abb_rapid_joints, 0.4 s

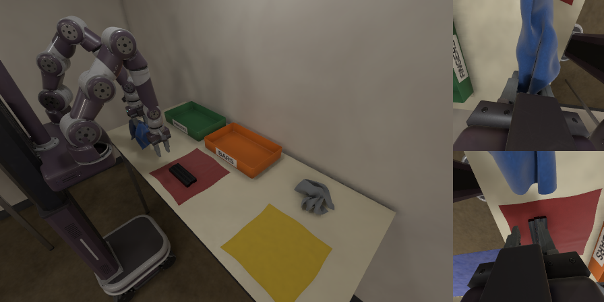R joints 0 40 -7 144 -165 -3 75, 328 -185 115, 0 1 -100, 100 0 0, 38. L joints -31 22 13 120 0 24 -60, 336 21 167, 0 0 -100, -100 1 0, 40. Torso joints 806. Base. Camera 3 -1003 760, 53 58 -62, 73 -69 -3
T_ROB_R: MoveAbsJ [-0.3,39.6,-7.1,144.4,-164.8,-3.0,75.1], vmax, fine, tool0;
T_ROB_R: g_MoveTo 38.0;
T_ROB_L: MoveAbsJ [-31.3,22.4,13.4,120.5,0.2,23.8,-59.5], vmax, fine, tool0;
T_ROB_L: g_MoveTo 39.9;
Set_torso [806.5];
Set_base [0.0,0.0,0.0];

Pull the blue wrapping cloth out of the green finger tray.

T_ROB_L: MoveAbsJ [-31.2,22.2,13.4,120.6,0.3,23.9,-59.7], vmax, fine, tool0;
T_ROB_L: g_MoveTo 34.1;
Set_base [-3.2,2.2,0.0];
